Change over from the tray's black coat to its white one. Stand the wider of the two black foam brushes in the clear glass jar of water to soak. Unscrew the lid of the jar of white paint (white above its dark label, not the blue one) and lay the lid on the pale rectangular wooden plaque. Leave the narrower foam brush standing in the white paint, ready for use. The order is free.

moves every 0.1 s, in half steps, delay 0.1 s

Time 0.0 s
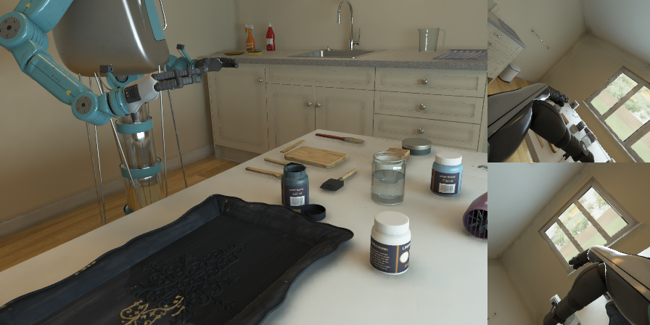C520 R466533479588499548546471416096t515488623i521606624m504606625e365505510 L475542626533499406406502467096t515512623i521394624m504394625e375517684

hold
R506498504498500502500
R519494509496500506500
R537488517493500511500t500506501i500494501m500494500
R558482526489500517500t500511501i500489501m500488500
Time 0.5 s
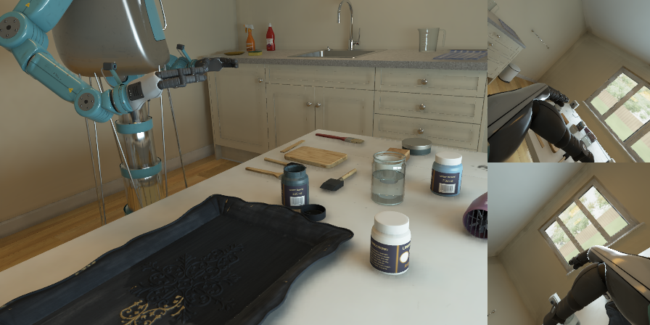C520 R470532481587503548547470417096t515489624i521604625m504605625e365504509 L475542626533499406406502467096t515512623i521394624m504394625e375517684

R581474536486498525500t500511501i500488501m500488500
R598470545480498534500t500512500i500488500m500488500
R608466548477498540500t500512500i500489500m500488500
R612464550473500544500t500512500i500489500m500488500
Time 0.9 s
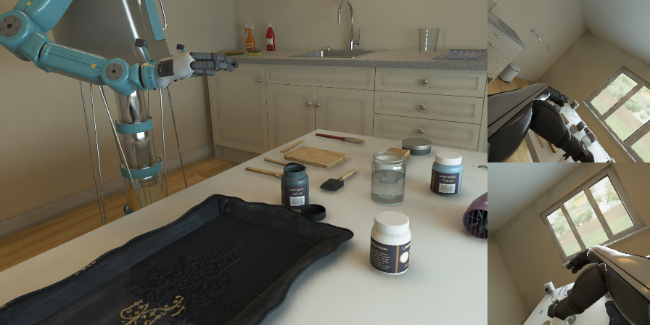C520 R487528488584525548554471421072t515503624i521589626m504590625e367504505 L475542626533499406406502467096t515512623i521394624m504394625e375517684

R614464551472500548500t500512500i500489500m500488500
R614464553470498550500t500511500i500489500m500488500e626474394
R604466548471498546500t500510500i500488500m500488500e647460399
R587472539475498542500t500509500i500494500m500493500
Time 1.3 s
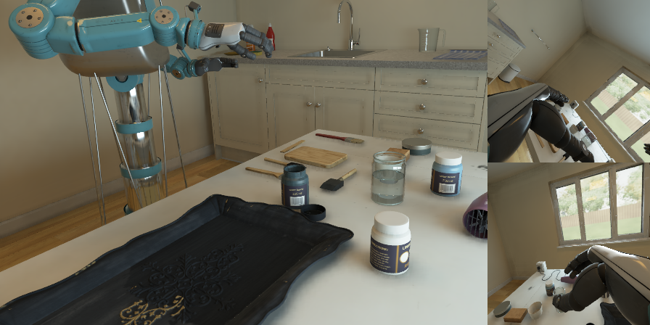C520 R510521499569561540564476427042t515517625i521575626m504575625e386502488 L475542626533499406406502467096t515512623i521394624m504394625e375517684

R577476536477500540500t500508500i500494500m500495500
R573478531477500538500t500503500m500496500e641480487
R572478529477500536500m500499500e634508524
R573478533479498536500t501507498i500494498m500497499e634522554
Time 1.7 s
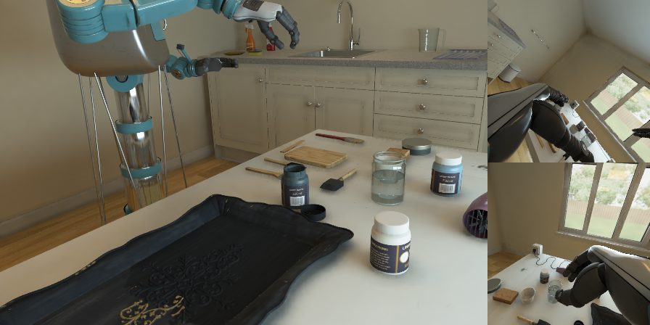C520 R528517506545585526570483431028t515525625i521567626m504567625e424496479 L475542626533499406406502467096t515512623i521394624m504394625e375517684

R583476540479498538500t500501500i500498500m500499500e647520585
R596472547477498540500t500505499i500497499m500498499e662494602
R606468554475496540500t500498501i500502501m500500501
R608468554477498536500m500501500
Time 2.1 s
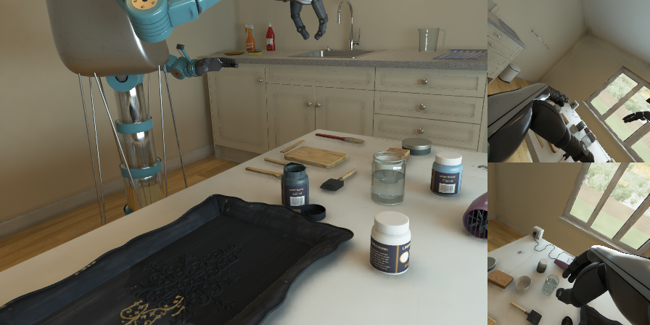C520 R546513515518598511575494434021t515529624i521564625m504566625e457495498 L475542626533499406406502467096t515512623i521394624m504394625e375517684

R600470549482498527500
R587474541487500517500i500501500
R564480529491500509500
R544486519494500504500
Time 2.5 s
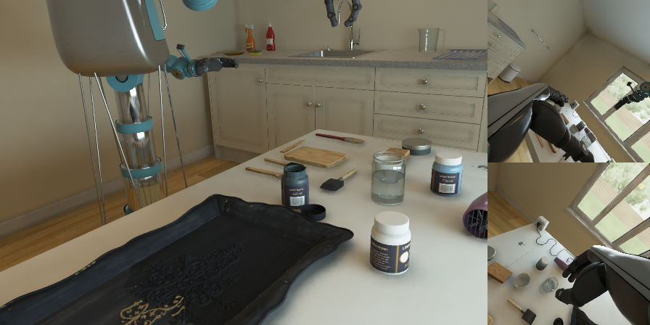C520 R562508523502600502576500435025t515527625i521566626m504567625e474482514 L475542626533499406406502467096t515512623i521394624m504394625e375517684

R523494508498500502500
hold
R502500500500500498500
hold
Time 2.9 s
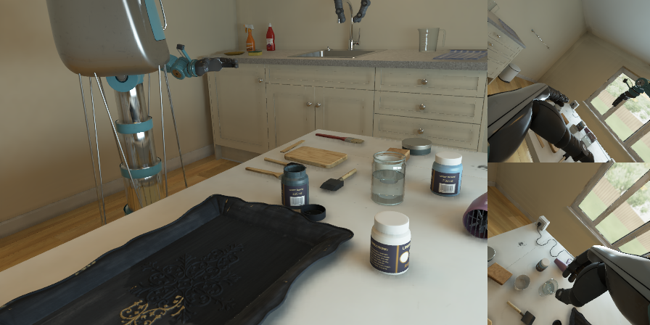C520 R566507524500600500576500435025t515527625i521566626m504567625e479476521 L475542626533499406406502467096t515512623i521394624m504394625e375517684

hold
hold
R500502500
R502506500 L500504500
R502512500e502514504 L500512500e505510508
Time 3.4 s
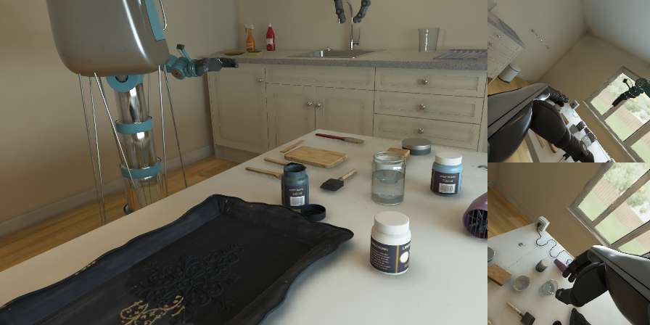C520 R567507524500600500576500435025t515527625i521566626m504567625e479476521 L475542626533499406406502467096t515512623i521394624m504394625e375517684

R500520500e502526504 L500520500e505518514
R500528500e502536504 L500528500e505526514
R500532500e502540504 L500532500e505530510
R500540500e502546504 L500538500e505536510
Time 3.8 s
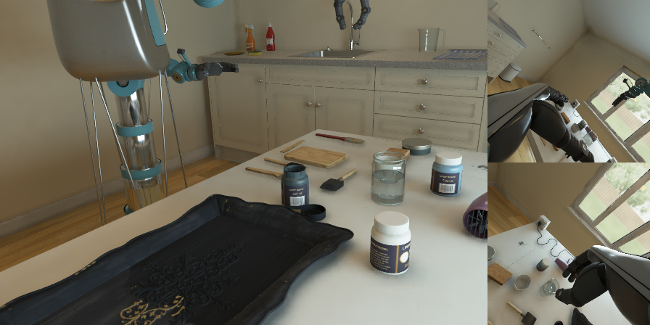C520 R567512524500600500576500435025t515527625i521566626m504567625e479481522 L475547626533499406406502467096t515512623i521394624m504394625e376520686

R500546500e502550502 L500544500e507540508
R500554500e500554502 L502552500e508542505
R500550500e502552502 L500550500e506540504
R500546500e502550502 L500546500e504538506
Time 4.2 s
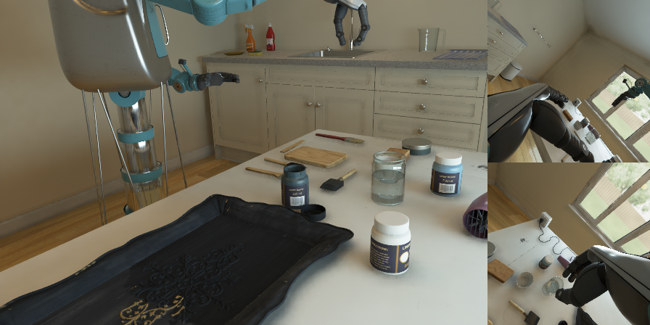C520 R567524524500600500576500435025t515527625i521566626m504567625e479494523 L475558626533499406406502467096t515512623i521394624m504394625e378530688

R500542500e504548502 L500542500e504538506
R500542500e504548502 L500542500e502538506
R500540500e504546500 L500538500e502538506
R500540500e504546500 L500538500e502538504
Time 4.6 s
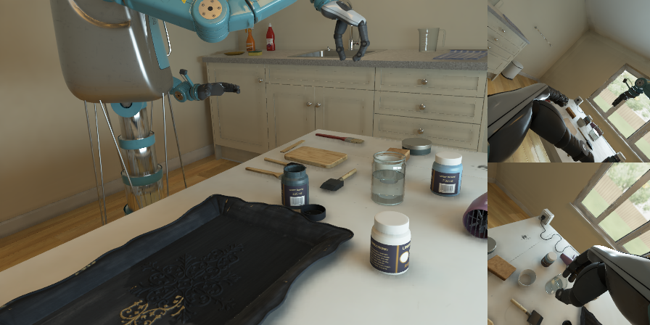C520 R567532524500600500576500435025t515527625i521566626m504567625e480504523 L475567626533499406406502467096t515512623i521394624m504394625e379538689

R500540500e504546500 L500540500e502538504
R500540500e504546500 L500540500e502538506
R500542500e504548500 L500542500e504538506
R500542500500500502500e504548502 L500542500e502538504
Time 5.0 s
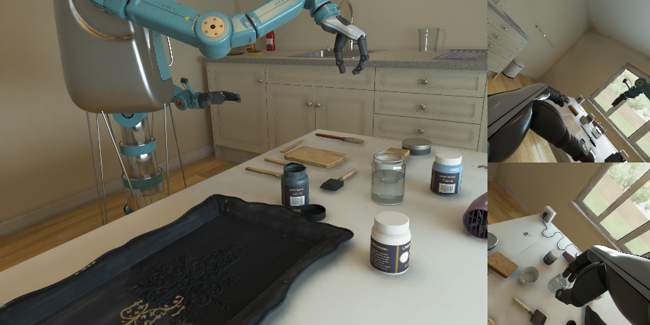C520 R567541524500600500576500435025t515527625i521566626m504567625e480515522 L475576626533499406406502467096t515512623i521394624m504394625e380546690

R500540500e506548502 L500540500e502538504
R502538500e506548500 L500538500500500502500e502538506
R500544500e504552498 L500544500e504538504
R500544500e504552498 L500544500e504538502
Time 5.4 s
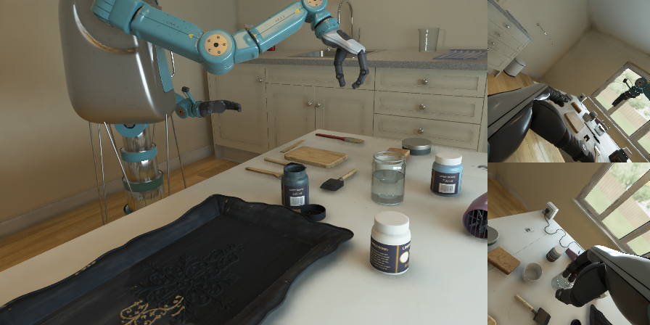C520 R567549524499600500576501435025t515527625i521566626m504567625e481523522 L475583626533500406406501467096t515512623i521394624m504394625e380552690

R500542500e504552498 L500542500e504538504
R500540500e506552498 L500538500e504538504
R500542500e506552500 L500538500e504538504
R500544500e504552500 L500544500e506538504
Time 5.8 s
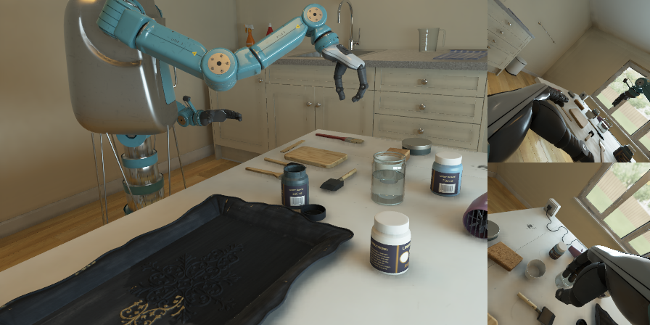C520 R567559524499600500576501435025t515527625i521566626m504567625e482537522 L475593626533500406406501467096t515512623i521394624m504394625e381562691

R500544500e504552500 L500544500e506538504
R500540500e506552498 L500540500e504538504
R500542500e506554498 L500542500e504538504
R500542500e508552499 L500542500e504538504
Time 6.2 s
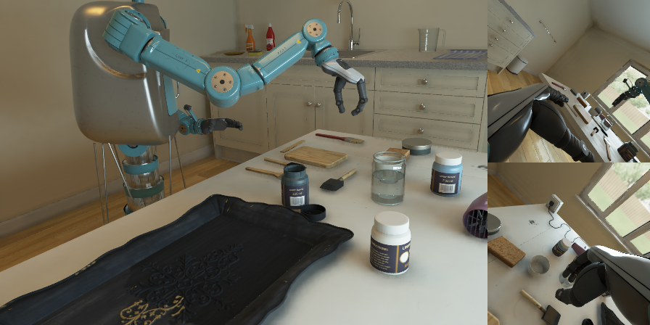C520 R567568524499600500576501435025t515527625i521566626m504567625e484548522 L475602626533500406406501467096t515512623i521394624m504394625e382570692

R500542500e506552500 L500542500e506538504
R500542500e506552500 L500542500e506536504
R500542498e506552500 L500542500e506536504
R502540498e508552499 L500540500e506536504
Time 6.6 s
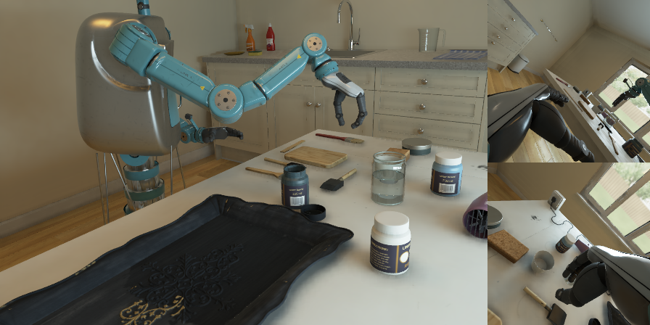C520 R567576524499600500576501435025t515527625i521566626m504567625e484556521 L475610626533500406406501467096t515512623i521394624m504394625e383576693

R502540500e508552499 L500538500e504536504
R500540500e508552499 L500540500e506536504
R500540500e508552499 L500540500e506536506
R500542500e506556502 L500542500e508538505
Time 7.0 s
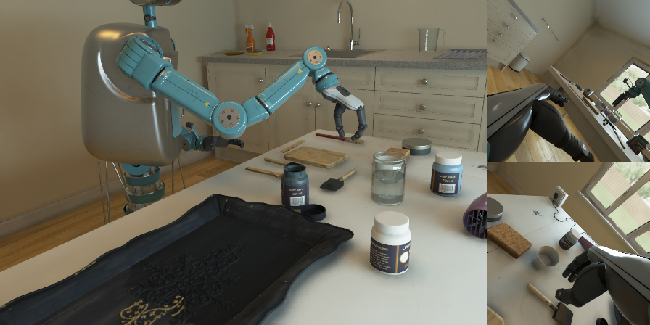C520 R567585524499600500576500435025t515527625i521566626m504567625e486570521 L475620626533500406406501467096t515512623i521394624m504394625e385586694

R500544500e508556501 L500544500e508538505
R498542500e508556501 L500542500e508536505
R498536500e508554503 L500538500e509534507
R500530500e510550503 L500532500e507532508
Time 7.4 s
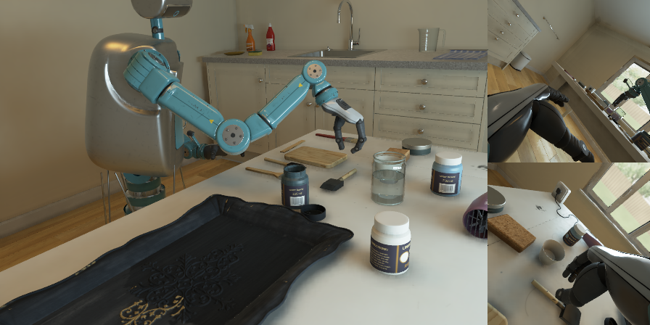C520 R567594524499600500576501435025t515527625i521566626m504567625e488582522 L475629626533500406406501467096t515512623i521394624m504394625e386593695

R500522500e512542503 L500524500500500498500e505526508
R500516500500500500500e506530506 L500516500e505518508
Re502516506 L500510500e506508506
L500504500
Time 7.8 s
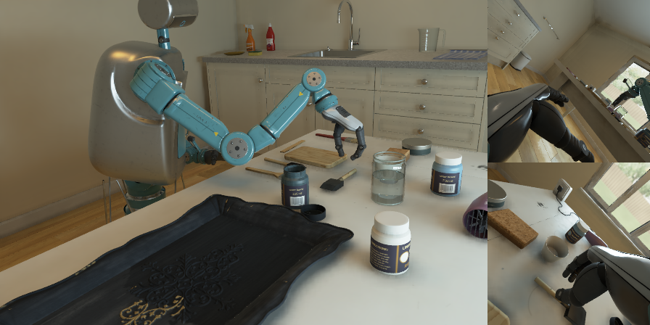C520 R567597524500600500576500435025t515527625i521566626m504567625e490589523 L475632626533499406406502467096t515512623i521394624m504394625e387597696

hold
hold
R500506500500500498500
R502510500502500496500
R502518500
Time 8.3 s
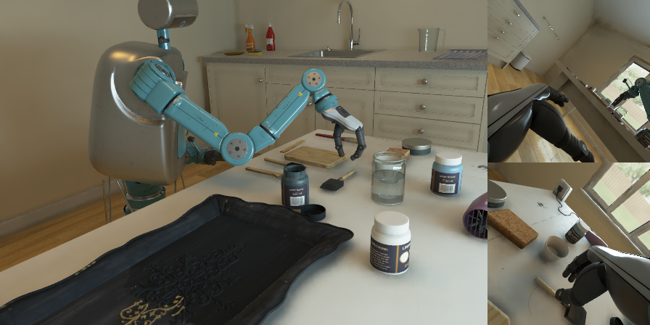C520 R567598524501600500576500435025t515527625i521566626m504567625e489590523 L475632626533499406406502467096t515512623i521394624m504394625e387597697

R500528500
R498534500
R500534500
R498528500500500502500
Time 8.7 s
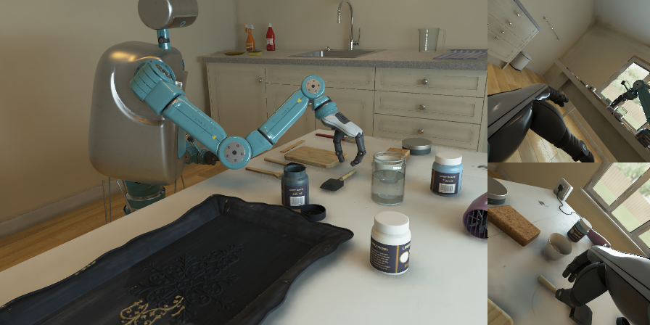C520 R567603524501600501576499435025t515527625i521566626m504567625e487592523 L475632626533499406406502467096t515512623i521394624m504394625e387598696

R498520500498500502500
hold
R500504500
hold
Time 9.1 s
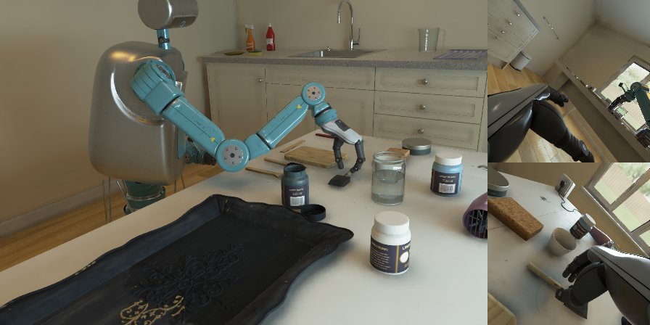C520 R567607524500600500576500435025t515527625i521566626m504567625e486593523 L475632626533499406406502467096t515512623i521394624m504394625e387598696

hold
R505498508500498500500
R509496517500494500500
R518496531500488500500
